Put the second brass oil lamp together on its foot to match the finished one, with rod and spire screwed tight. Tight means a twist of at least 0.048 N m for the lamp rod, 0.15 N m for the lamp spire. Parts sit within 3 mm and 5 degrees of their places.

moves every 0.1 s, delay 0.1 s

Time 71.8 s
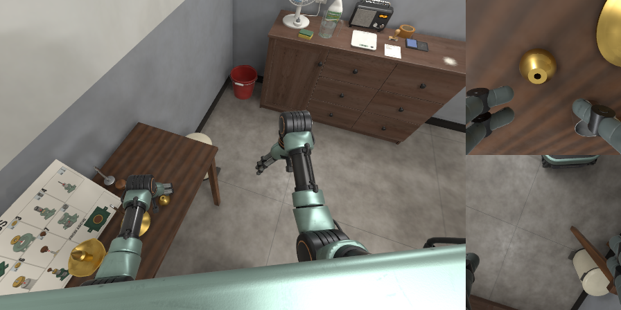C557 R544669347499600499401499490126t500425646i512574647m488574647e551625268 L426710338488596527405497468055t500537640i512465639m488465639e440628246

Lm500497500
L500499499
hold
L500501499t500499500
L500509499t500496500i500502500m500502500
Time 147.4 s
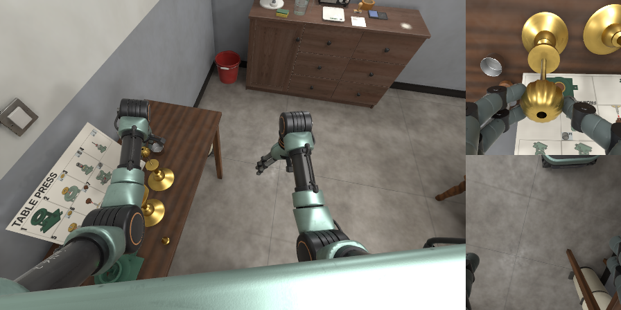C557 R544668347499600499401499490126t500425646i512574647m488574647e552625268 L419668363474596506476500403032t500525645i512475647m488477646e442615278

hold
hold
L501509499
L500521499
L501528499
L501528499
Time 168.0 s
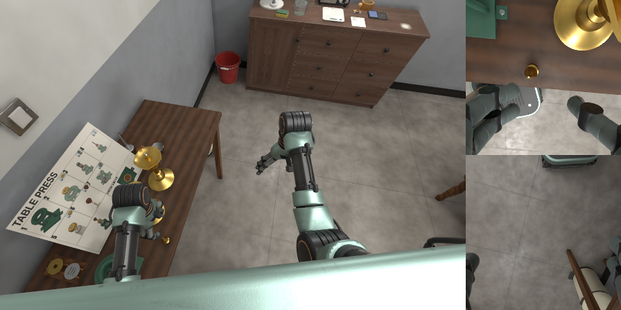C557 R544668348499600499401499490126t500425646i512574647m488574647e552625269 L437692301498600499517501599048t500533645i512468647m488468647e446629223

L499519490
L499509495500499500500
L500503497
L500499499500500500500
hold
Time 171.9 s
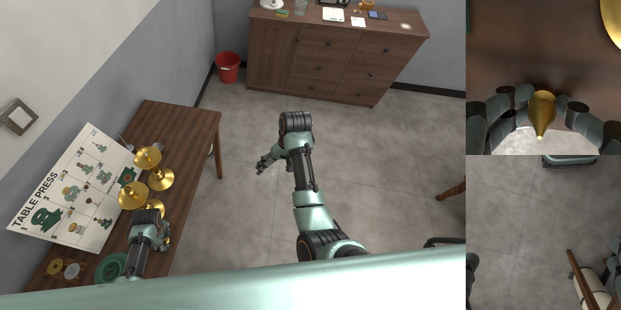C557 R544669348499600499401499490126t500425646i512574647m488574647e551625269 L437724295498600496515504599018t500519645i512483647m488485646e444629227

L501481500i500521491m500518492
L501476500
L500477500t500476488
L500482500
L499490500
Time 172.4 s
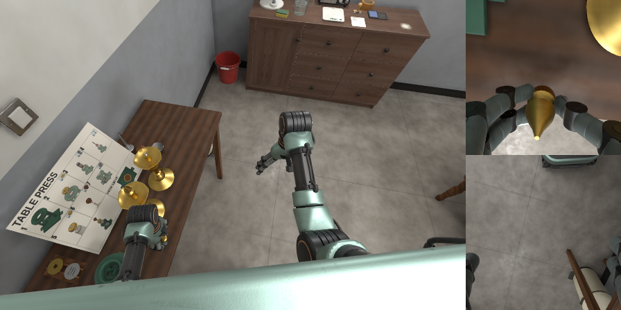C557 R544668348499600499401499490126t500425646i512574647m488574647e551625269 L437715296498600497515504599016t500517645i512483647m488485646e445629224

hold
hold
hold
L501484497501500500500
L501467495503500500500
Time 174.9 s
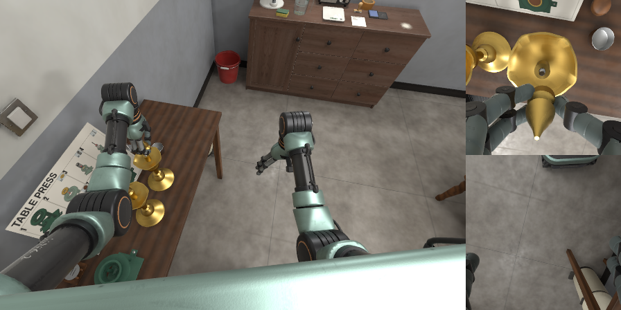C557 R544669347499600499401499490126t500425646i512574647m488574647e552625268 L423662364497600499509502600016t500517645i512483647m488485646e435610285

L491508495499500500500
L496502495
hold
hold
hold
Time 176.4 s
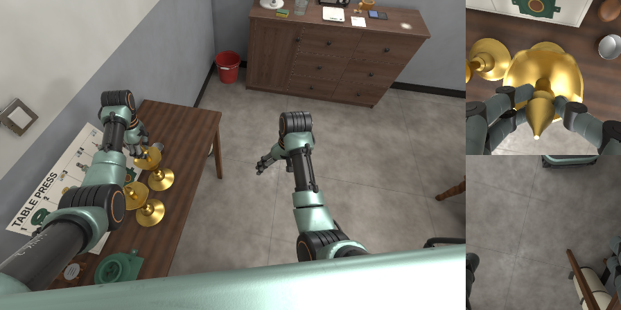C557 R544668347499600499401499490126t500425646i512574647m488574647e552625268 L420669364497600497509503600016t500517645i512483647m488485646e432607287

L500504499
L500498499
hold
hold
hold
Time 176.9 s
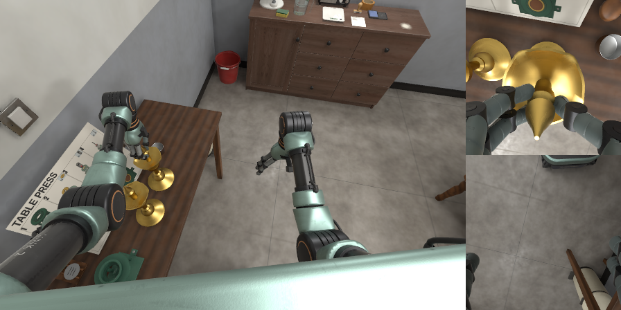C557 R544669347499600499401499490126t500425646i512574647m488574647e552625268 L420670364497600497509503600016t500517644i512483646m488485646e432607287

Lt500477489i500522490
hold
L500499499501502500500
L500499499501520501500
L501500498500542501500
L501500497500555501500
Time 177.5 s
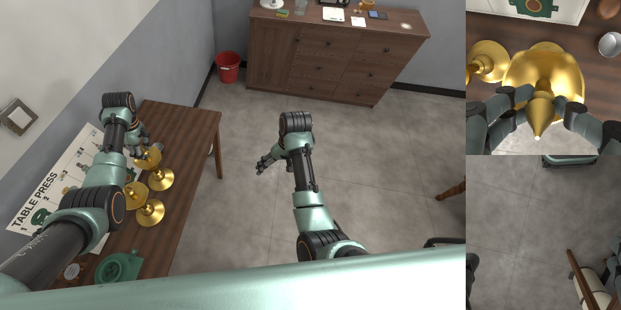C557 R544668347499600499401499490126t500425646i512574647m488574647e552625268 L420670364496600498519503598016t500517645i512484646m488485646e433608287

L501499497500558500500
L501499496500558500500
L500500496500558500500
L500499496500559501500
L500499496499558501500
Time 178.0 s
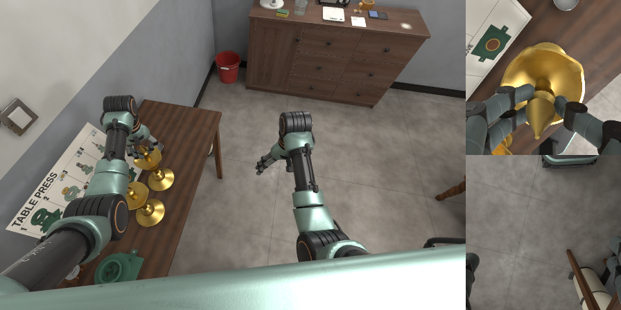C557 R544669347499600499401499490126t500425646i512574647m488574647e552625268 L420670363496600503593503536016t500517645i512484646m488485646e434611282

L499499496499559501500
L499499496500559500500
L499499497500558500500
L499500497500559501500
L498500498500558501500
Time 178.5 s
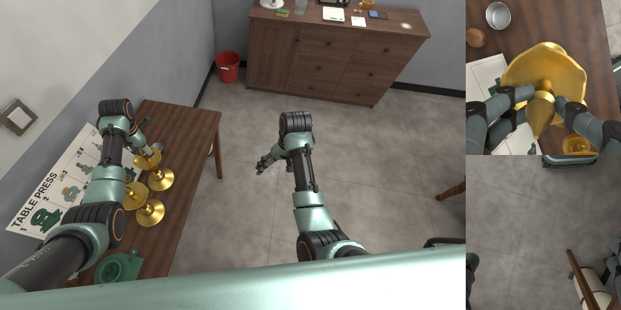C557 R544668347499600499401499490126t500425646i512574647m488574647e552625268 L419670362499600505579504438016t500517644i512484646m488485646e432613279

L498500498499558501500
L498500498499559500500
L498500499499558500500
L498500499500558500500
L498500499500559501500
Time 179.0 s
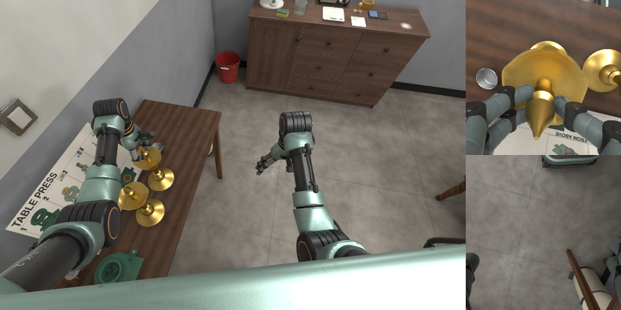C557 R544669347499600499401499490126t500425646i512574647m488574647e551625268 L418670362503600503487504401016t500517644i512484646m488485646e429612280

L498500499500559501500
L499500499500559501500
L499500499499558500500
L499500499499559501500
L500500500500558501500
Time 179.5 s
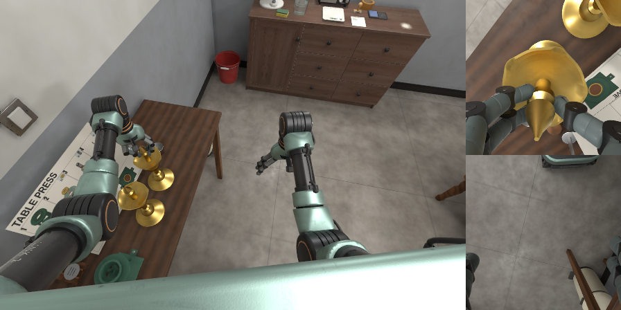C557 R544669347499600499401499490126t500425646i512574647m488574647e551625268 L418671363504600500408504461016t500517644i512484646m488485646e429610284

L500500499500559501500
L500500499500559501500
L500500499499557501500
L500500498499559501500
L500500498500555500500
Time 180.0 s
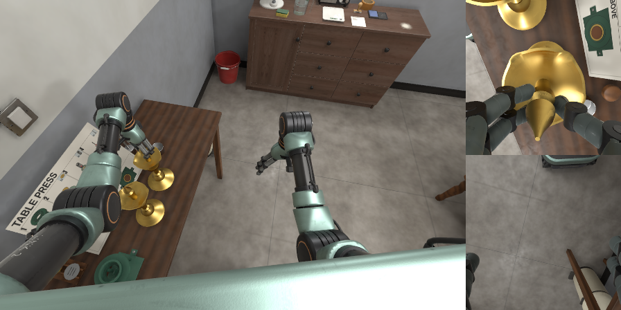C557 R544668347499600499401499490126t500425646i512574647m488574647e551625268 L419671364501600497420503559016t500517644i512484646m488485646e430607287

L499500498500537500500
L499500498500516501500
hold
hold
L498501498503498500500t500481492i500518493m500514495
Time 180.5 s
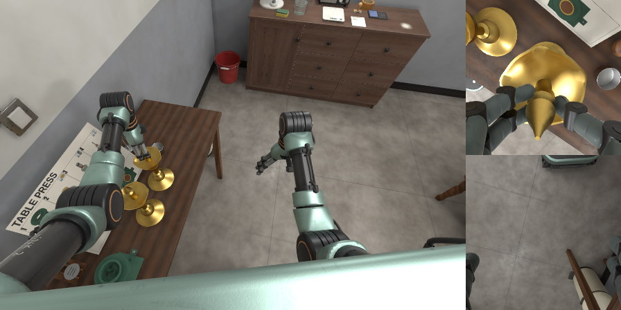C557 R544668347499600499401499490126t500425646i512574647m488574647e551625268 L419671364498600496462503592016t500517645i512484646m488485646e431607287

L498501497505495500500t500493497i500507497m500506498
L498501497504486500500t500501500i500499500m500499500
L498501498502475500500t500502500i500498500m500498500
L498501498501460500500t500502499i500496500m500496500
L498500498501448500500t500503499i500495500m500496500
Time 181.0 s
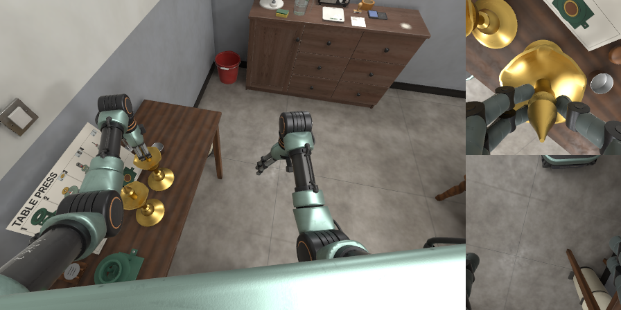C557 R543668347499600499401499490126t500425646i512574647m488574647e551625269 L419671364499600501450498587019t500520645i512483646m488484646e431610285

L499499499500442500500t500506500i500492500m500493500
L500499499500442500500m500493501
L501498498501442500500m500493500
L502499497501442500500m500497501
L502499497500443499500m500500501
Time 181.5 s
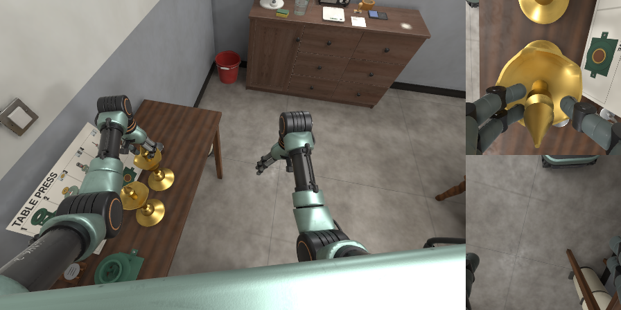C557 R544668347499600499401499490126t500425646i512574647m488574647e552625268 L418671363498600500400498500035t500526645i512475646m488474646e431610284

L501499498500442499500m500502500
L500498498500442500500t500500501
L501498499500441500500
L502498499500441500500
L502498499500441500500
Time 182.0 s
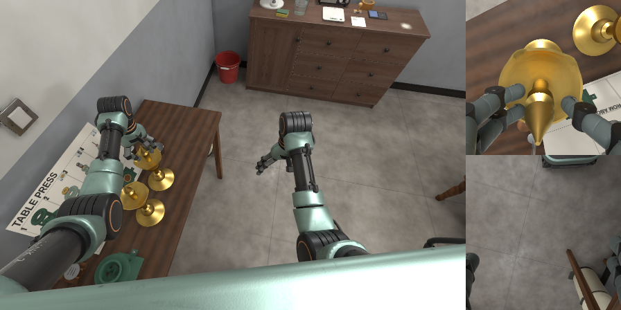C557 R544668347499600499401499490126t500425646i512574647m488574647e552625268 L418671363499600499447498415035t500526646i512474646m488475647e431610283

L501499498500441500500
L501499498501443500500
L501499499501443500500
L501499499500441500500
L501499499500441500500
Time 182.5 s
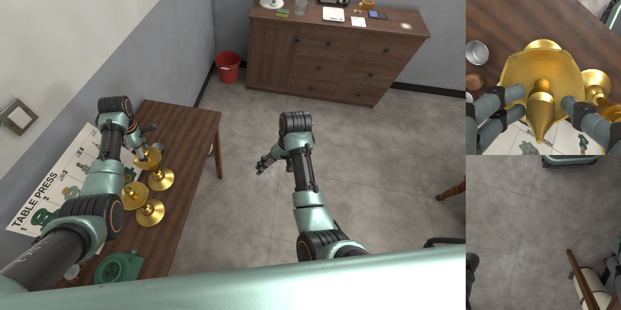C557 R544668347499600499401499490126t500425646i512574647m488574647e552625268 L419671362501600499546499411035t500526646i512474646m488475647e431611283

L501499499500443500500
L501499499501443500500
L500499500501442500500
L500499500500442500500
L500498500500442500500
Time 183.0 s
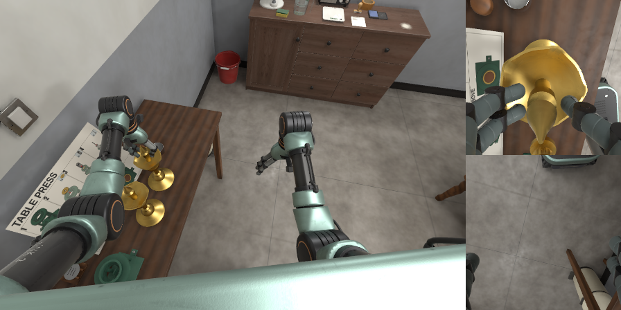C557 R544668347499600499401499490126t500425646i512574647m488574647e552625268 L420671362501600501600499495035t500526646i512474646m488475647e431610283

L500498499501442500500
L500499499501441500500
L500500499500442500500
L499500499500444500500t500495500i500503501m500504500
L500499499500455500500t500489500i500511501m500511500
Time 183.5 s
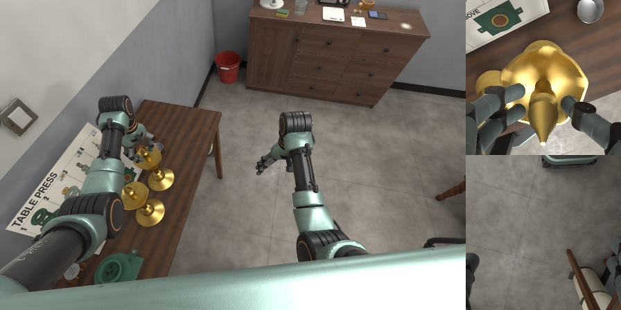C557 R544668347499600499401499490126t500425646i512574647m488574647e552625268 L420671363500600502555499584035t500526646i512474646m488475647e431610284

L500498499501467500500t500494500i500511500
L500498499501484500500t500494500i500506500m500505500
L499499498500497500500t500494498i500503499m500502499
L499498498500512500500t500485494i500509496m500509496
L500498499500524500500t500478490i500515494m500515494
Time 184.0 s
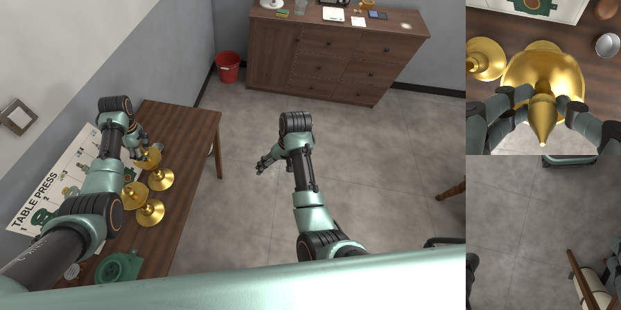C557 R544668347499600499401499490126t500425646i512574647m488574647e552625268 L419671363499600502510498599020t500519646i512482647m488483647e431610284

L500498498500540500500t500478490
L500498498500552500500i500514495m500515494
L500498497500560500500
L500498497500560501500
L500498496500562501500i500513495
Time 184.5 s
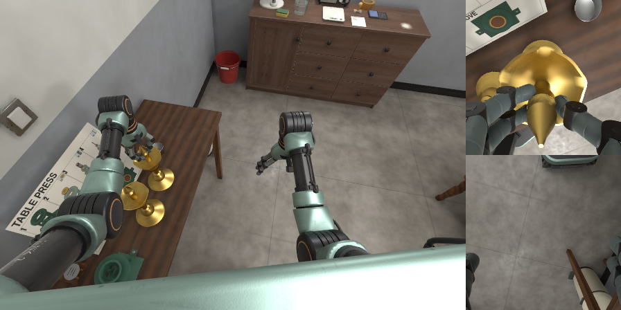C557 R544668347499600499401499490126t500425646i512574647m488574647e552625268 L420671363501600502565498576016t500517645i512484646m488484646e431610283

L500498496500562500500
L500498496500562500500
L499498496500560500500
L499498497500560501500
L499498497500561501500
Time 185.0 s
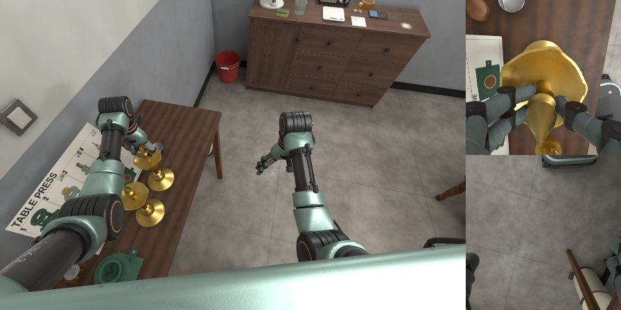C557 R544669347499600499401499490126t500425646i512574647m488574647e552625268 L419671362502600501595499468016t500517645i512484646m488484646e431611282

L499498497500561501500
L499498497499560500500
L499498497499560500500
L499498498500560500500
L499498498500560500500
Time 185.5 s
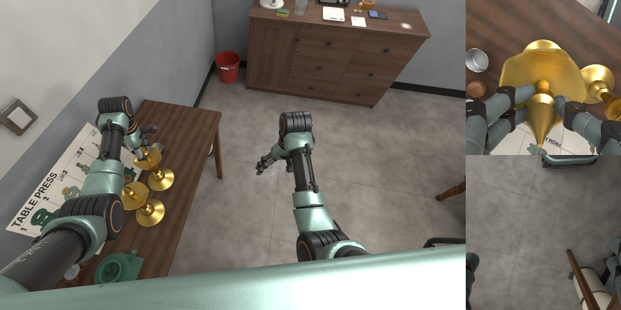C557 R544669347499600499401499490126t500425646i512574647m488574647e552625268 L419671362501600499516499401016t500517645i512484646m488484646e431611283

L499498498500560501500
L499498499500560501500
L499499499500561501500
L500499499500561500500
L500498499500560500500
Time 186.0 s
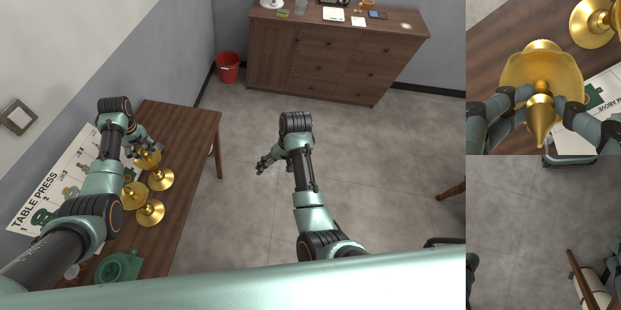C557 R544668347499600499401499490126t500425646i512574647m488574647e552625268 L418672363499600499421499439016t500517645i512484646m488483646e431611283

L500498499500560500500
L500499498500561501500
L501499498500561501500
L501499498500561501500
L501499498500561500500
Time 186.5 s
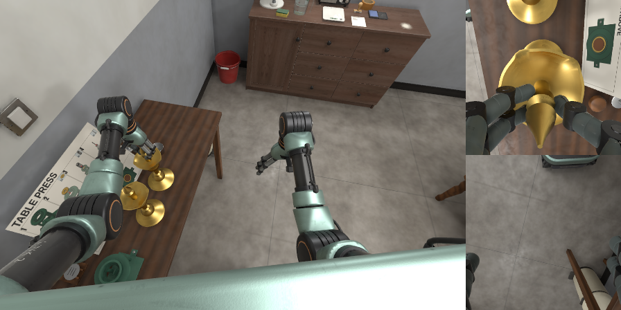C557 R544669347499600499401499490126t500425646i512574647m488574647e552625268 L419672363498600501408498539016t500517645i512484646m488483646e431610283

L501498498500557500500
L500498498500537501500
hold
L500498497500503500500
hold
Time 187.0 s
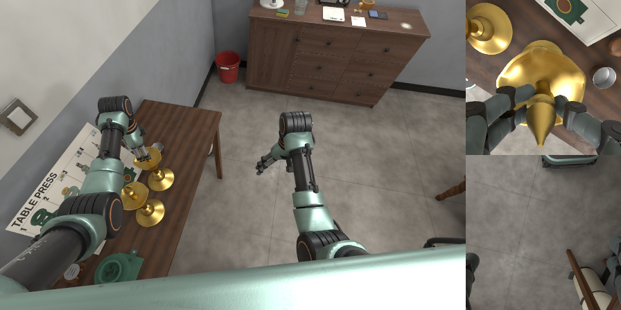C557 R544669347499600499401499490126t500425646i512574647m488574647e552625268 L419672363499600502461498592016t500517645i512484646m488483646e431610283

hold
L500498498500500500500
hold
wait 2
L500498498500497500500t500483493i500511496m500513495
L501498498500494500500t500493497i500505498m500506498
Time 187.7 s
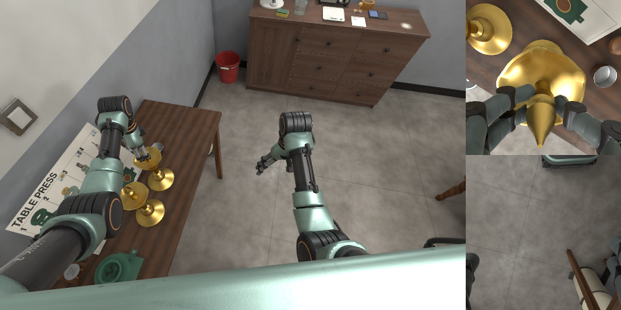C557 R544669347499600499401499490126t500425646i512574647m488574647e552625268 L419672363499600501462498592016t500517645i512484646m488483646e431610283

L501498498500485501500t500501500i500499500m500499500
L500498498500475501500t500502500i500498500m500498500
L500498498500461500500t500502500i500497500m500497500
L500498498500449500500t500503500i500496500m500496500
L500498498501443500500t500507499i500492500m500493500
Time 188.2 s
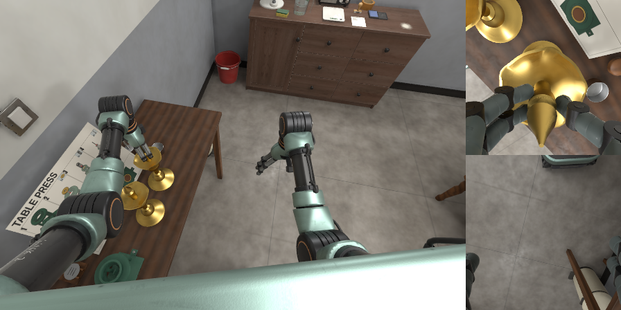C557 R544668347499600499401499490126t500425646i512574647m488574647e552625268 L419671363498600501432498573022t500520646i512482646m488481646e431610284

L500499498501443500500
L500499497500441500500t500504500i500496500m500496500
L500499498500442499500
L500498498500442500500
L500499498500441500500
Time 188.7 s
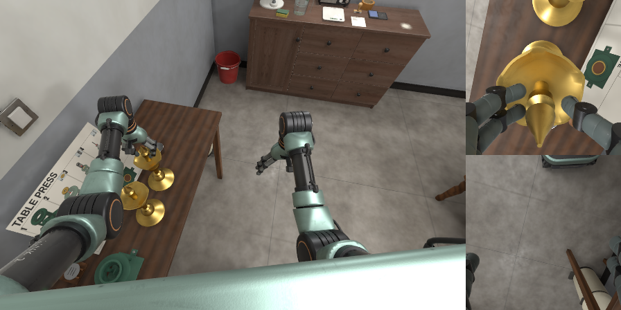C557 R544668347499600499401499490126t500425646i512574647m488574647e552625268 L419671363498600499402498481035t500527645i512475646m488474646e431610284

L501499498501441500500
L501499498501442500500
L501498498500442500500
L502499498500441500500
L502499499500442500500
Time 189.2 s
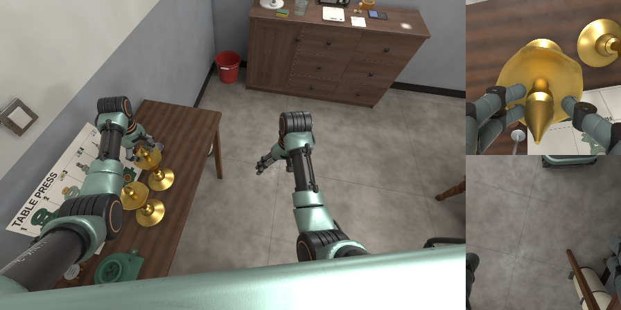C557 R544668347499600499401499490126t500425646i512574647m488574647e552625268 L418671362500600499467498406035t500527646i512475646m488474646e431611283

L502499499501442500500
L501499500501442500500
L501500499500442500500
L501499499500441500500
L501499500500441500500
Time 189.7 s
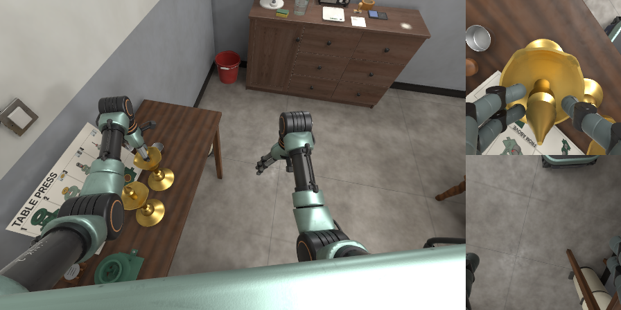C557 R544668347499600499401499490126t500425646i512574647m488574647e552625268 L419672362501600499564499423035t500527646i512475646m488474646e431610283

L501499500501442500500
L501498499501442500500
L501498498501442500500
L500499499500442500500
L500499499500442500500
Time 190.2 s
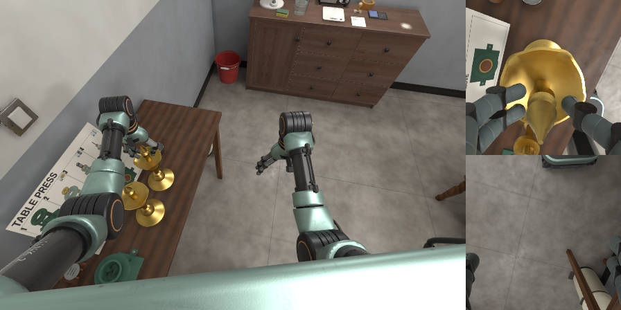C557 R544668347499600499401499490126t500425646i512574647m488574647e552625268 L420671362501600501599499517035t500527646i512475646m488474646e432610283

L499498500500443500500
L499498500500441500500
L499498500501443500500t500496500i500503500m500504500
L500498499501455500500t500488500i500511500m500511500
L500498499500468500500t500497499i500502500m500502500
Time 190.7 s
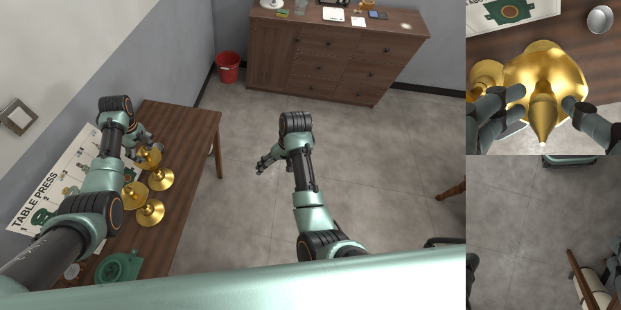C557 R544668347499600499401499490126t500425646i512574647m488574647e552625268 L419671363500600502537499593034t500526646i512475646m488475646e431610284

L500499499500483500500t500489496i500509498m500508498
L500499498500497500500t500499500i500504500m500505500
L500499498500512500500t500502501m500504501
L500499498500525500500t500495498i500503499m500502499
L501499499500540500500t500483493i500509496m500508496
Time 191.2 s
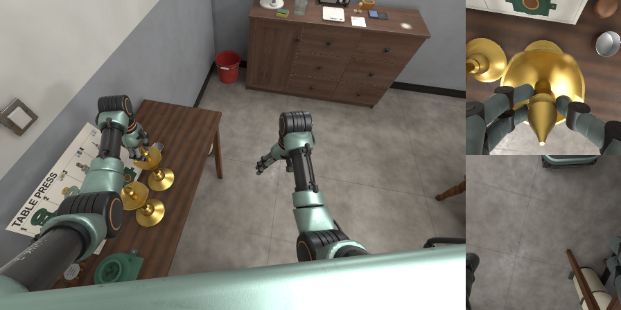C557 R544668347499600499401499490126t500425646i512574647m488574647e552625268 L419671363500600502515498599021t500521645i512483647m488483647e431610284

L501499499500553500500t500481492i500510495m500510495
L501498499500559500500i500510496
L500498498500559500500t500482492i500512495m500512495
L500498497500561500500t500480491i500514495m500514495
L500498497500560500500t500477489i500516494m500516494
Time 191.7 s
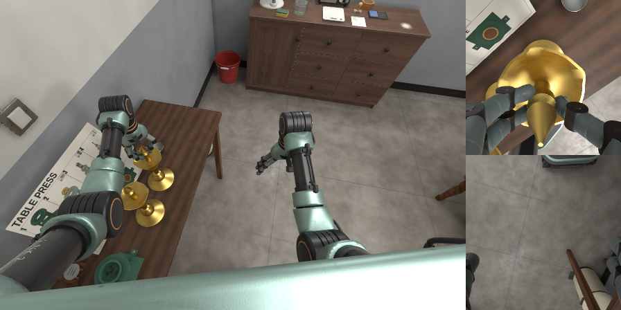C557 R544668347499600499401499490126t500425646i512574647m488574647e552625268 L420671363501600501587499550017t500518644i512484645m488484645e431610284

L500498497500560500500
L499498497500561500500t500476488i500517493m500517493
L499498497500560500500
L499498497500561500500
L498498497500559500500
